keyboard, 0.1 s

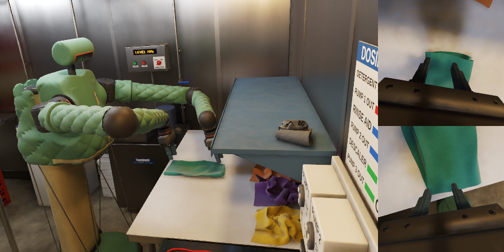R -137 683 1448, 20 98 -7, -31 0 -95, 46. L 100 683 1376, 24 97 -6, -28 1 -96, 46. Base. Camera 1646, -3 34 94, 100 8 0

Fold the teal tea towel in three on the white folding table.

R> f3 L> a1 f3
